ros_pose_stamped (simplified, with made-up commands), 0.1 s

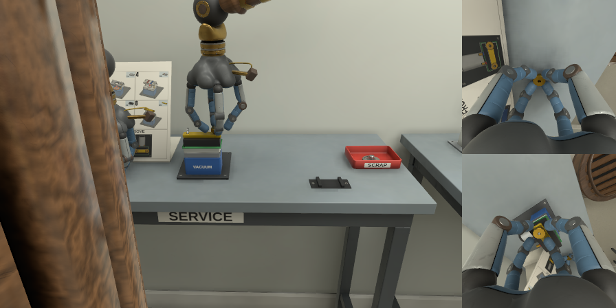R 636 -253 139, 0 0 -100, -9 100 0, 38, tips 0 -29 178, 29 0 179, 0 29 179, -29 0 179. L 668 28 19, 0 0 -100, -73 -68 0, 22, tips 0 21 177, 20 1 177, 0 -21 177, -21 1 178. Base. Camera -231 -221 465, 90 -7 -43, -9 -100 -2
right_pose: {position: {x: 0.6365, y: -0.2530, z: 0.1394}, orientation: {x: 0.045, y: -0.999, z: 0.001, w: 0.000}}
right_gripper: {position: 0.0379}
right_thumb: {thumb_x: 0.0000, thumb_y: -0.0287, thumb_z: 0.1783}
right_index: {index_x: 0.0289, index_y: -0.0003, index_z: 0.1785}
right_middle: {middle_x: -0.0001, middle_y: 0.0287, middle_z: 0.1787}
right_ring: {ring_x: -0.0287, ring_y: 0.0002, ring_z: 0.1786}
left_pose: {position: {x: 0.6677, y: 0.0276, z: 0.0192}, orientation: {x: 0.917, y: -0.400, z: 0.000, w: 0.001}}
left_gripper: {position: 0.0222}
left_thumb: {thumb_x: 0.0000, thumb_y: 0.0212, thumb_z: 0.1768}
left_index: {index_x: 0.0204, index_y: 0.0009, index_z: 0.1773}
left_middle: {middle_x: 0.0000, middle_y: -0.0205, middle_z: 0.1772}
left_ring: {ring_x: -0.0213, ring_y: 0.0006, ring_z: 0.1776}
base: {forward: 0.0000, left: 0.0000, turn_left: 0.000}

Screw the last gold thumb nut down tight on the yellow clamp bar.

right_pose: {position: {x: 0.6369, y: -0.2529, z: 0.1394}, orientation: {x: 0.247, y: -0.969, z: 0.000, w: 0.001}}
right_gripper: {position: 0.0383}
right_thumb: {thumb_x: 0.0000, thumb_y: -0.0282, thumb_z: 0.1783}
right_index: {index_x: 0.0285, index_y: -0.0003, index_z: 0.1786}
right_middle: {middle_x: -0.0001, middle_y: 0.0287, middle_z: 0.1786}
right_ring: {ring_x: -0.0281, ring_y: -0.0006, ring_z: 0.1780}
left_pose: {position: {x: 0.6680, y: 0.0278, z: 0.0194}, orientation: {x: 0.917, y: -0.400, z: 0.000, w: 0.001}}
left_gripper: {position: 0.0072}
left_thumb: {thumb_x: 0.0000, thumb_y: 0.0103, thumb_z: 0.1709}
left_index: {index_x: 0.0045, index_y: 0.0016, index_z: 0.1683}
left_middle: {middle_x: -0.0009, middle_y: -0.0060, middle_z: 0.1692}
left_ring: {ring_x: -0.0042, ring_y: 0.0003, ring_z: 0.1676}
